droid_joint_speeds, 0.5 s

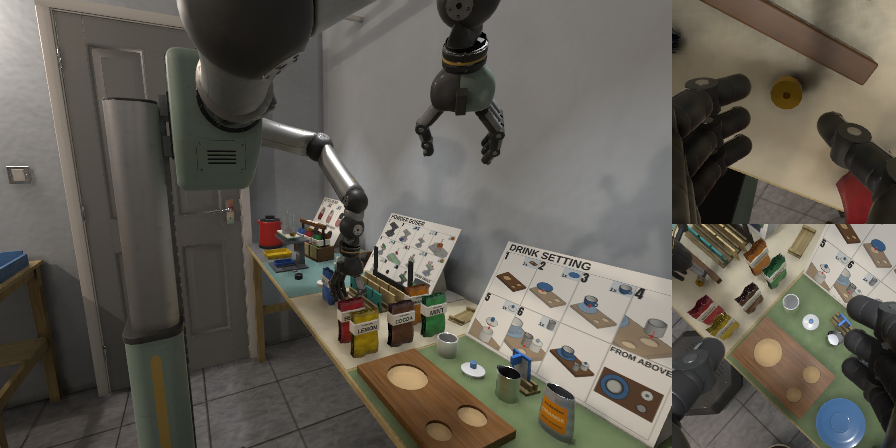R joints 111 103 -77 120 -83 29 163, 414 -424 1321, 45 45 -77, 71 -71 0, 79, tips 0 -49 145, 23 47 146, 0 47 147, -23 48 147. L joints 81 0 -126 86 -57 -6 -71, 418 -1 870, -2 6 -100, 36 -93 -6, 44, tips 0 31 145, 23 -29 146, 0 -30 147, -23 -29 146. Torso joints 909. Base. Camera -33 -860 1296, 42 89 -19, 90 -43 -1

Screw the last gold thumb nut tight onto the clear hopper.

[0.00, 0.00, 0.00, 0.00, 0.00, 0.00, 0.00, 0.37, 0.000, 0.000, 0.000, 0.000, 0.000, 0.000, 0.000, 0.000, 0.000, 0.000, 0.000, 0.000, -0.24, -0.01, 0.03, -0.24, 0.03, -0.14, -0.63, 0.65, 0.000, 0.000, 0.000, 0.000, 0.000, 0.000, 0.000, 0.000, 0.000, 0.000, 0.000, 0.000, 0.001, 0.000, 0.000, 0.000]
